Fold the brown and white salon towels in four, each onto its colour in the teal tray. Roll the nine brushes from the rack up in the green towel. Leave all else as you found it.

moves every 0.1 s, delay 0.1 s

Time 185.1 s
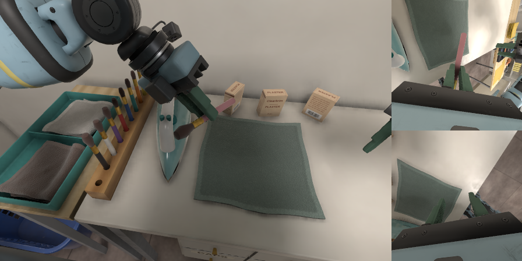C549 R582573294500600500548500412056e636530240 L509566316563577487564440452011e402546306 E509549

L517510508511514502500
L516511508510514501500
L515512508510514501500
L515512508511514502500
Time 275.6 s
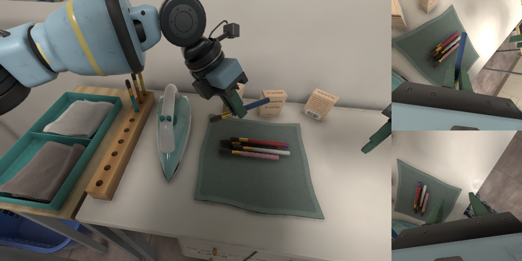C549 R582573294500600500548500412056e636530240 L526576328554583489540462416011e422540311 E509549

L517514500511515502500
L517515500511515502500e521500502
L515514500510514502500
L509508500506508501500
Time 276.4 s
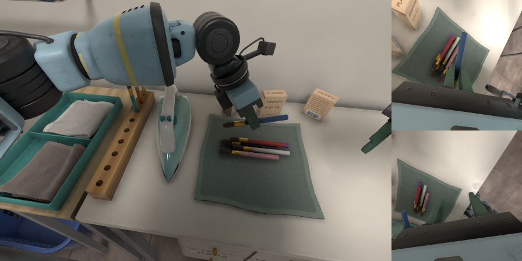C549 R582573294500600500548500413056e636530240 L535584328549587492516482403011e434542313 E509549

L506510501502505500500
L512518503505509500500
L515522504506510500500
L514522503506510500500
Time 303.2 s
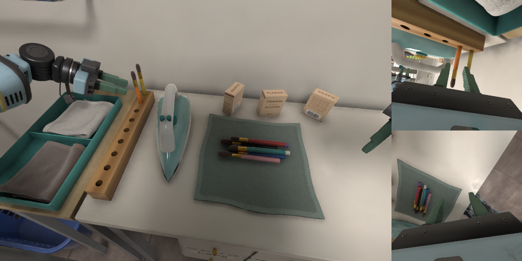C549 R582573294500600500548500412056e636530240 L449592374587547515484499599030e382557292 E509549

L509507501
L509507501
L510506501
L510504502
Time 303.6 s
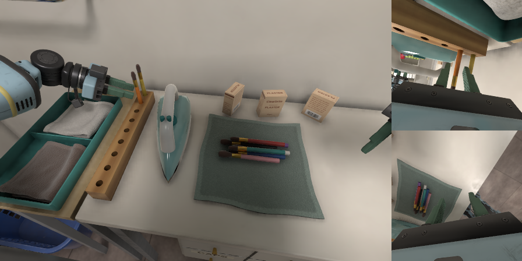C549 R582573294500600500548500413056e636530240 L453596375587547515483500599030e383560293 E509549

L507502502
hold
hold
hold
hold
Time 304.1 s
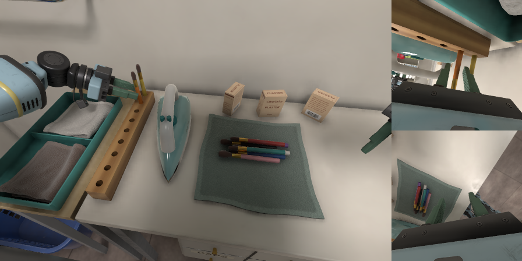C549 R582573294500600500548500412056e636530240 L455596375587547515483500599030e385561294 E509549

L505501501
L509501502
L508501502
hold
hold
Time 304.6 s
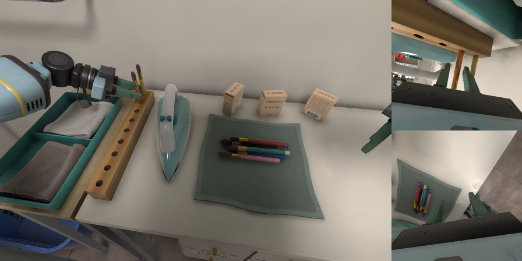C549 R582573294500600500548500412056e636530240 L458597376587547515483500599030e386561295 E509549

hold
hold
L500500500500500500491
hold
hold
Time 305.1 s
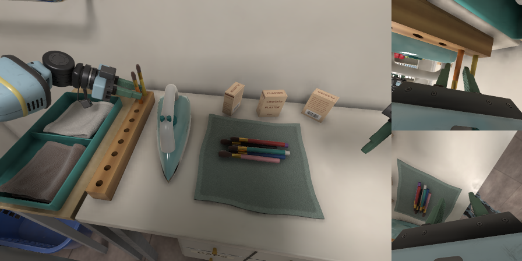C549 R582573294500600500548500412056e636530240 L458597376587547515483500599023e386561295 E509549

hold
L500500500500500500491
hold
L500500500500500500494
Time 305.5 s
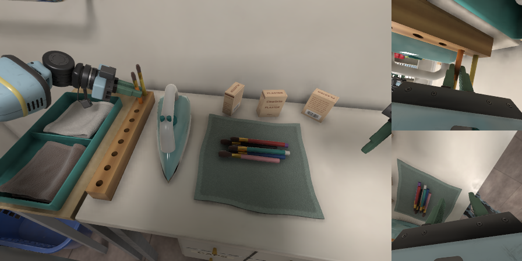C549 R582573294500600500548500412056e636530240 L458597376587547515483500599012e386561295 E509549

hold
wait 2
L500495500
L500490500
L499487500
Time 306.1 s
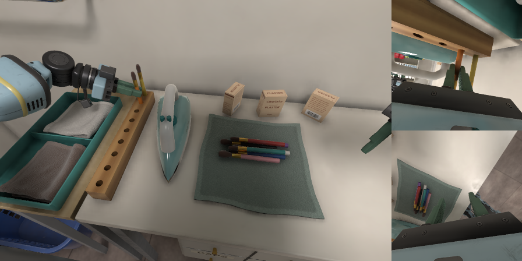C549 R582573294500600500548500412056e636530240 L458596376587547515483500599011e386561295 E509549

L500485500
L500483500
L500483499
L500482499
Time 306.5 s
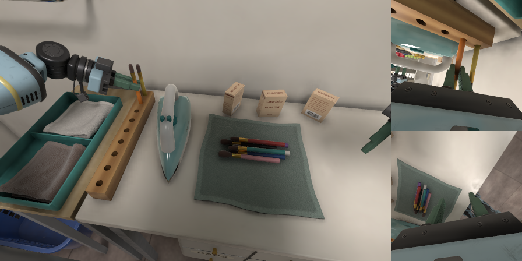C549 R582573294500600500548500412056e636530240 L457590376587547515483500599011e385558295 E509549

L501480500501501500500
L504476499504503502500
L508472497508505504500
L513467494510506505500e500481502
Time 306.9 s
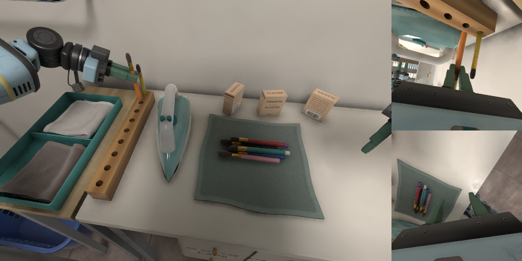C549 R582573294500600500548500412056e636530240 L458581375587547514485497599011e385555295 E509549

L517466493511507505500e501480503
L519471493511507506500
L519480492511507506500
L518486490512509504500
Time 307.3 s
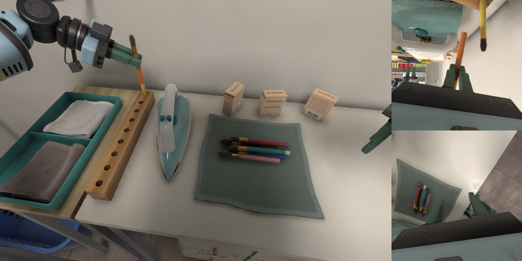C549 R582573294500600500548500413056e636530240 L465567373584552514496480598011e385547296 E509549

L517494487512512504500
L516497484513513504500
L516497482513513504500
L516498479513513504500
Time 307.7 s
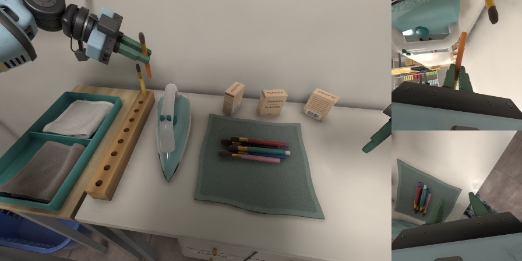C549 R582573294500600500548500412056e636530240 L472563367583555511513462592011e386545297 E509549

L516498477513513504500
L515498475513513504500
L515498474513513504500
L515498473513513504500e498495498
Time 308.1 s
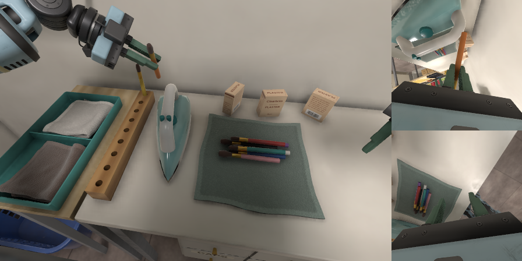C549 R582573294500600500548500412056e636530240 L479562357581558506533447578011e386545296 E509549

L515499473513513504500e499494499
L515499474513513504500
L514501475512513504500
L514498477513514504500
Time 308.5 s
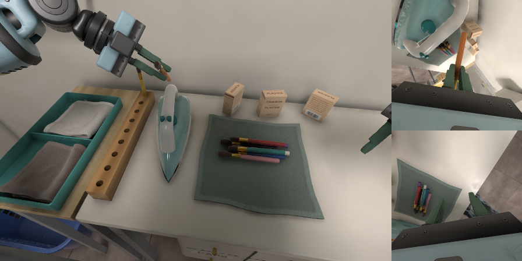C549 R582574294500600500548500413056e636530240 L486562346578562503550435558011e385544296 E509549

L515499479513514504500
L516500482513513504500
L516500484513513504500
L516500488513513504500
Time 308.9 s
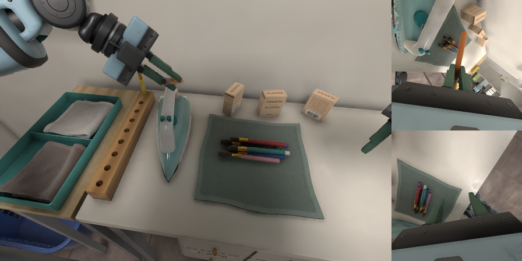C549 R582574294500600500548500412056e636530240 L492562336574567500563430533011e387543297 E509549

L517501491513513504500
L517502494512514503500e515494509
L517502496511515503500e517495510
L517502497511515502500
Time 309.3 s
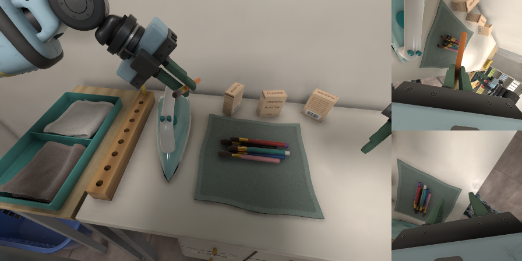C549 R582574294500600500548500412056e636530240 L499563332571571498571430505011e393542301 E509549

L518504497511515502500
L517505497511515502500
L517507497511515503500
L517507498510516502500
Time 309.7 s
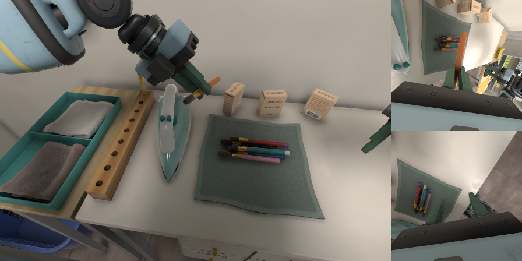C549 R582573294500600500548500412056e636530240 L507564330567574494571433477011e400541305 E509549

L517507498510516502500
L517509498511515502500
L516510498511515503500
L516511499511515503500e519499506
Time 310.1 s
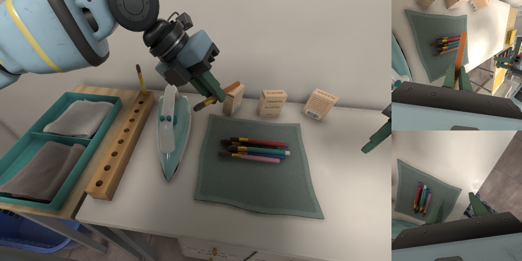C549 R582573294500600500548500412056e636530240 L514567329563577491564441451011e409543308 E509549

L517511500511515502500e520499506
L517512500511516502500e520501505
L517512500511516502500
L516513501511515502500
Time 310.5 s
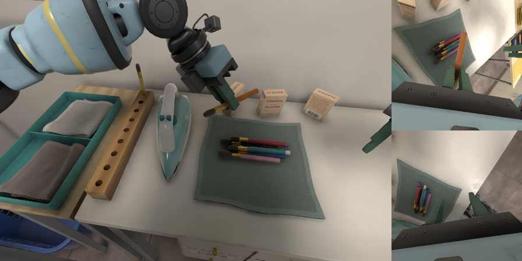C549 R582573294500600500548500412056e636530240 L521572329558581490552454428011e418542311 E509549

L516515502511515503500
L517514503511515502500
L518513504511516502500
L517514505511516502500
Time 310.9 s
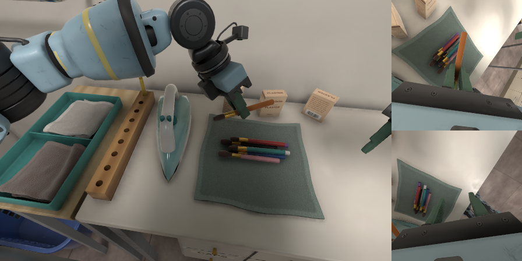C549 R582573294500600500548500412056e636530240 L529578330553584490534468411011e427544312 E509549

L516514505510514502500
L510509504506508502500
hold
hold
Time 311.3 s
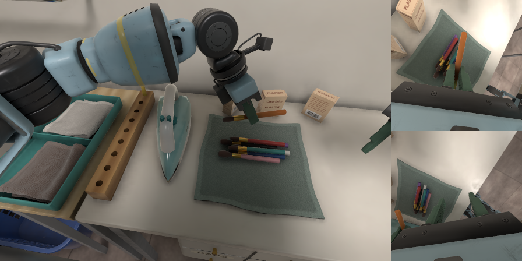C549 R582573294500600500548500412056e636530240 L535584332548587491516481403011e436546313 E509549

L499500500500500499500
hold
hold
L507508501502505500500
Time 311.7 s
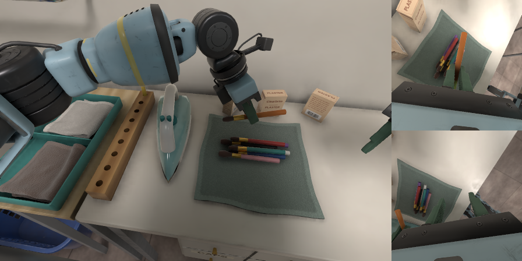C549 R582573294500600500548500413056e636530240 L535584332549587492516482403011e435546313 E509549

L513516503505509500500
L515519503506510501500
L514517503507510500500e515504499
L512517503506511500500
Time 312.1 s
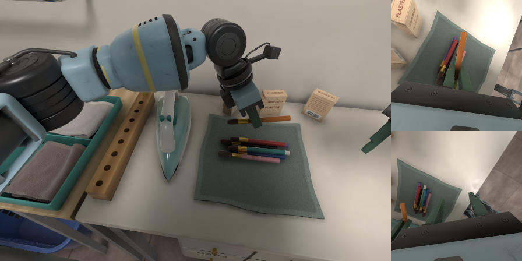C549 R582573294500600500548500412056e636530240 L539589333548588491505487401011e440549312 E509549

L509517503506511500500
L507517502506511500500
L504516501506510500500
L502515500504506500500
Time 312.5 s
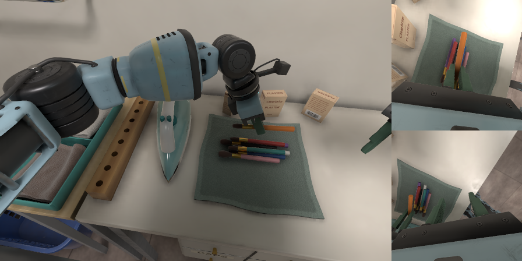C549 R582574294500600500548500412056e636530240 L544597334546588492489496401011e446552312 E509549

L500514500
L500514500
L500513500
L500512501
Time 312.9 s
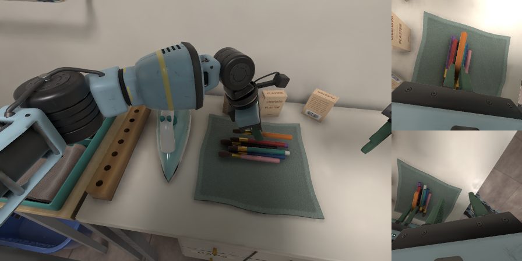C549 R582574294500600500548500413056e636530240 L544603334546589492483500401011e447555311 E509549

L499512501
L500512500
L500511500
L500506500
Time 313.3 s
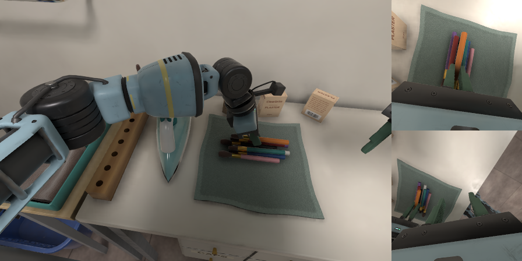C549 R582574294500600500548500412056e636530240 L544608334546589492483500401011e447558311 E509549

L500502500
hold
hold
L500500500500500500514
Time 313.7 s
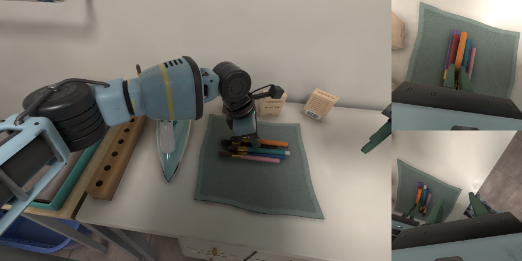C549 R582574294500600500548500412056e636530240 L544610334546588492484500401011e447559311 E509549

hold
L500500500500500500506
hold
L500499500e500496501
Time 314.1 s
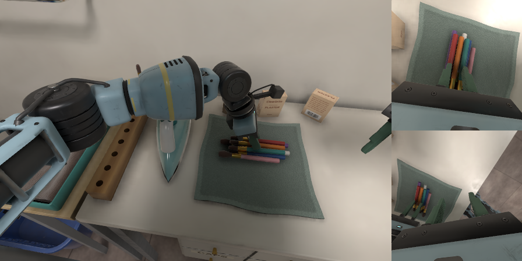C549 R582574294500600500548500412056e636530240 L544610334546588492484500401021e447559311 E509549

L500496500
L500491500500500500505
L500485500
L500480500
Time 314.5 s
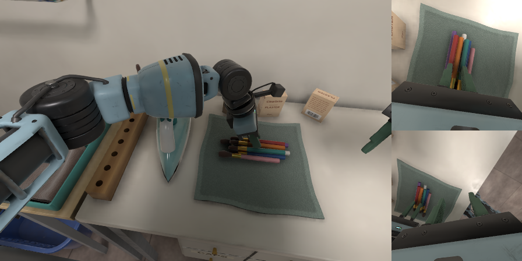C549 R582573294500600500548500412056e636530240 L544608334546588492484500401026e447557311 E509549

L500477500
L500480500
L500490500
L500498500500500500505
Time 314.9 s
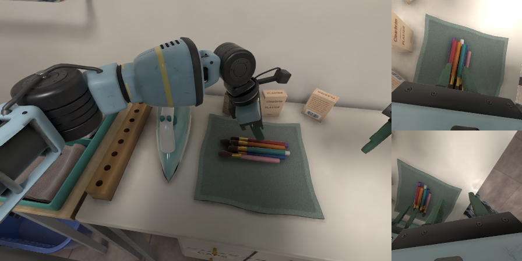C549 R582573294500600500548500412056e636530240 L544599334546588492484500401026e446553311 E509549

hold
hold
L500500500500500500497
hold
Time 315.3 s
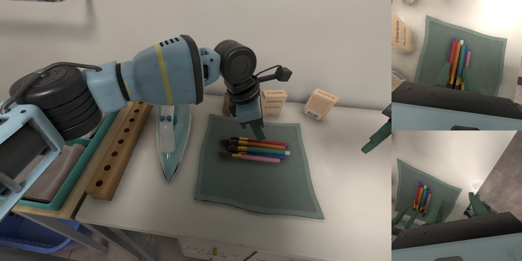C549 R582573294500600500548500412056e636530240 L544598334546588492484500401031e446553311 E509549

hold
L494490497496494500500
L488479494493488500500e484487503
L485474493492486500500
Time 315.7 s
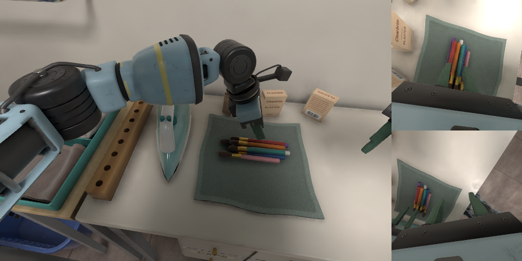C549 R582573294500600500548500412056e636530240 L543597333546588492487498401028e445552312 E509549

L486476492492486500505
L486478494492486500500
L486481496492486500497
L486484497491486499500
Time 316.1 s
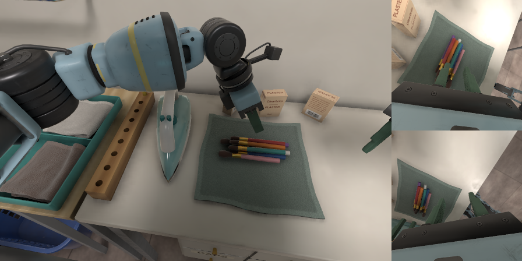C549 R582573294500600500548500412056e636530240 L537586330548587492509486401033e437546313 E509549

L486485498490486498500
L486486499490486498500
L486487499490486498500
L486487499490485498500e482495498
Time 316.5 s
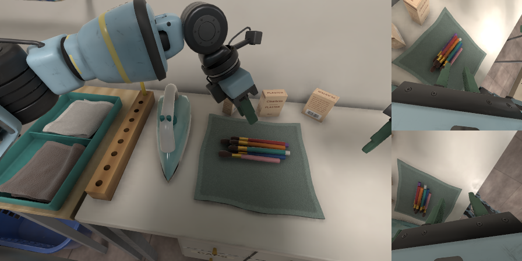C549 R582573294500600500548500412056e636530240 L531579330552585491529472408030e430545312 E509549

L486487500490485498500e482494497
L486488500490486498500e482496497
L487489499490486497500e482498497
L487490499490486498500
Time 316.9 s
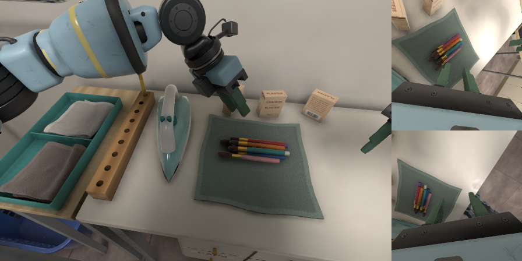C549 R582574294500600500548500412056e636530240 L525574330556582490547458422030e422543312 E509549

L486488500490486498500
L486490500490486498500
L486490501490486498500
L486490501490486498500
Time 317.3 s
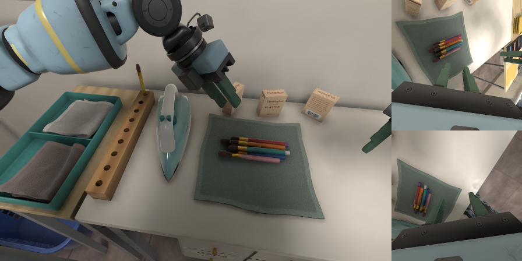C549 R582573294500600500548500412056e636530240 L519569329561579491560446441030e414542310 E509549

L485491501491486498500
L484492501491486498500
L484492501490486497500
L484493501490485497500e481497492
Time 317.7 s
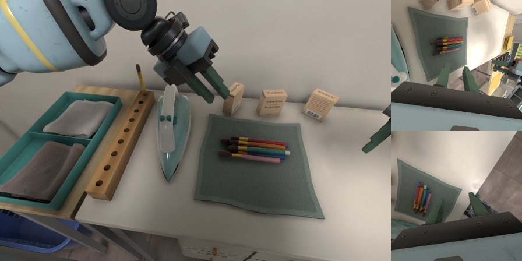C549 R582573294500600500548500412056e636530240 L512565330565576493569438464030e406542307 E509549

L483495502490485498500e481496491
L482496503490486498500e482498491
L482497503490486498500e481499490
L482499504490486498500
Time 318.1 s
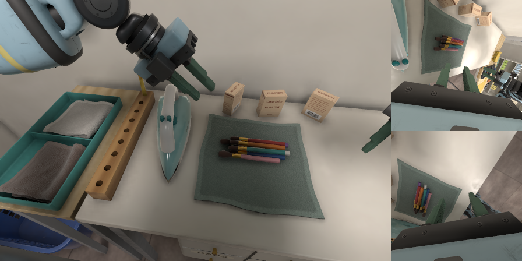C549 R582573294500600500548500412056e636530240 L505563331569572497572431489030e398541304 E509549

L482498504490486497500
L481500507490487497500
L480500511489487497500
L479500518488487496500
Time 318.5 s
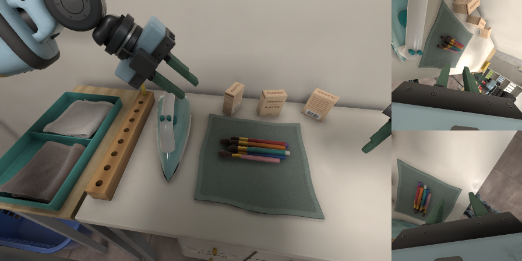C549 R582573294500600500548500412056e636530240 L497562333572570501569429515030e390541299 E509549

L479500524489488496500
L479500530489488496500
L479500534489488496500
L479501537489487496500e501501501
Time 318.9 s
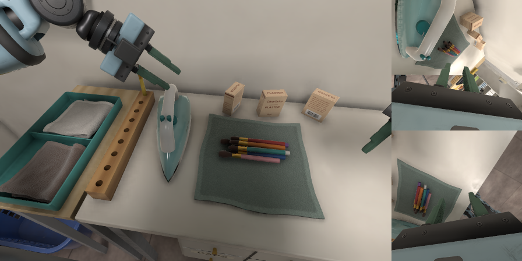C549 R582573294500600500548500412056e636530240 L488562343575566503559430540030e386544297 E509549

L479502539489487496500e504500503
L478502540489487496500e507501505
L477501540489488496500e509501506
L477502539489487496500
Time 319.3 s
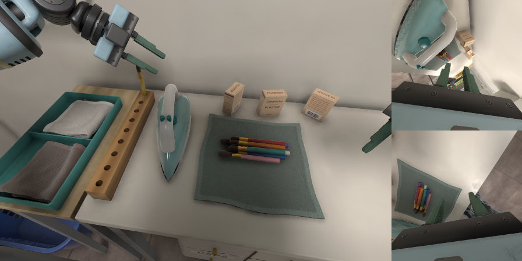C549 R582573294500600500548500412056e636530240 L478563360578562507546436562030e388545298 E509549

L477502536489487496500
L476502532489487496500
L476503528489487496500
L477503522489487496500
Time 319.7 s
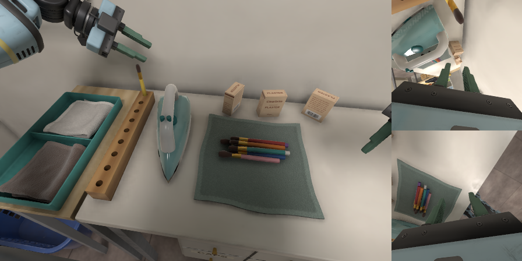C549 R582573294500600500548500412056e636530240 L468563376580559511528446579030e392545301 E509549

L477504516489488496500
L475505509489489495500
L474507505488491494500
L474512505488492494500
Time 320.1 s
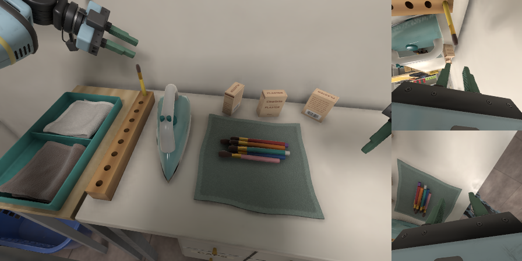C549 R582573294500600500548500413056e636530240 L458565383581556516510459591030e393546301 E509549

L476515505488492494500
L481518503488491494500e495507497
L487520502489492494500e495508497
L494523501491494495500e498511498
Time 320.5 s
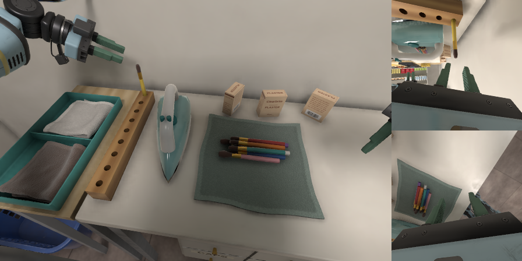C549 R582573294500600500548500412056e636530240 L448571385584551517495477597030e391550300 E509549

L501527500492495496500e500513498
L506529499493495497500
L508533498492496497500
L508528498492496497500
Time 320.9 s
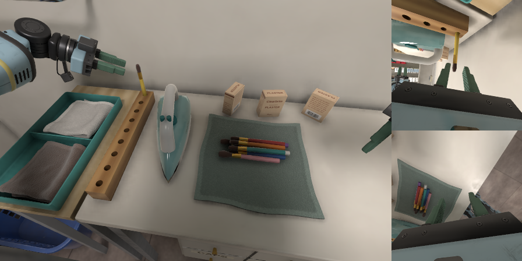C549 R582573294500600500548500412056e636530240 L447583385586548518485490598030e390555299 E509549

L508522499494496498500
L508515499496497499500
L509510499
L509508500
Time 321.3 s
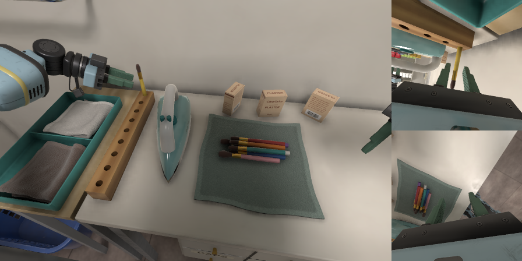C549 R582573294500600500548500412056e636530240 L451593384587547518480500598030e392560299 E509549

L509508502
L506504502
hold
hold
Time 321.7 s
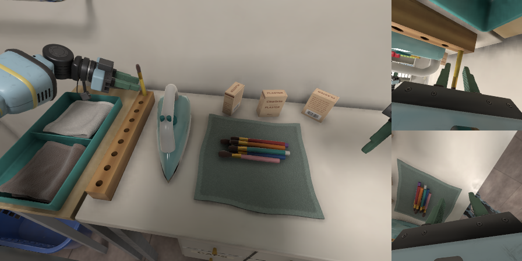C549 R582573294500600500548500412056e636530240 L454596385587547518480500598030e394562299 E509549

hold
L504502501
L509504502
L512504503
L512502503
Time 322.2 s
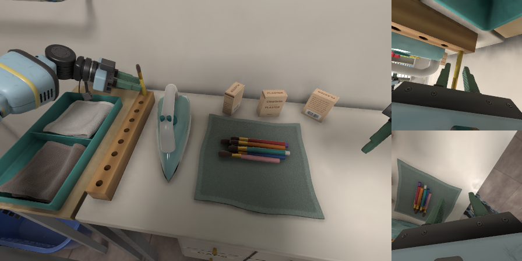C549 R582573294500600500548500412056e636530240 L456596385587547518480500598030e395562300 E509549

L507501502
L502500501
hold
hold
